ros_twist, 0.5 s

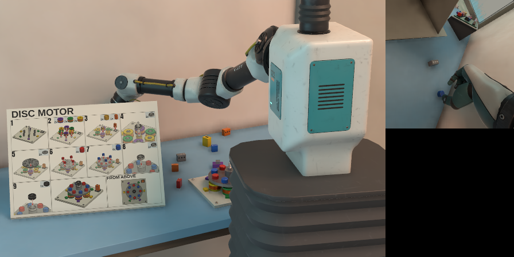R 472 -661 60, 12 -26 -96, 94 35 2, 16, tips 15 25 124, 15 68 125, 6 44 74, -10 40 66, -22 39 60. Base. Camera 426 1175 781, -13 -93 -35, -99 14 -1

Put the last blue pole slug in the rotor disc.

twist: {linear: {x: 0.012, y: -0.036, z: -0.075}, angular: {x: -0.11, y: -0.01, z: 0.00}}
gripper: {position: 0.016}
thumb: {thumb_x: 0.000, thumb_y: 0.000, thumb_z: 0.000}
index: {index_x: 0.000, index_y: 0.000, index_z: 0.000}
middle: {middle_x: 0.000, middle_y: 0.000, middle_z: 0.000}
ring: {ring_x: 0.000, ring_y: 0.000, ring_z: 0.000}
little: {little_x: 0.000, little_y: 0.000, little_z: 0.000}
cmd_vel: {linear: {x: 0.000, y: 0.000}, angular: {z: 0.000}}
